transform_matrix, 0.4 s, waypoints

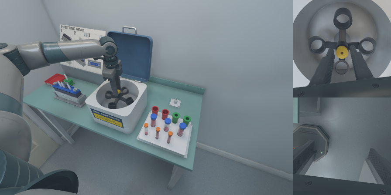R 417 -436 480, 0 0 -100, 0 -100 0, 128. L 583 381 191, 0 1 -100, 99 15 0, 37. Base. Head 21 45. Camera 131 28 690, 66 25 -71, 35 -94 0
right matrix: 1.000 0.000 -0.002 0.417 0.000 -1.000 0.001 -0.436 -0.002 -0.001 -1.000 0.480; gripper: 0.128
left matrix: -0.146 0.989 -0.003 0.583 0.989 0.146 0.007 0.381 0.007 -0.002 -1.000 0.191; gripper: 0.037
base: 0.000 0.000 0.000
head: 0.361 0.789

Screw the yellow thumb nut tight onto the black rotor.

right matrix: 1.000 0.000 -0.001 0.417 0.000 -1.000 0.001 -0.436 -0.001 -0.001 -1.000 0.480
left matrix: -0.279 0.960 0.001 0.583 0.960 0.279 0.001 0.381 0.001 0.002 -1.000 0.191; gripper: 0.023
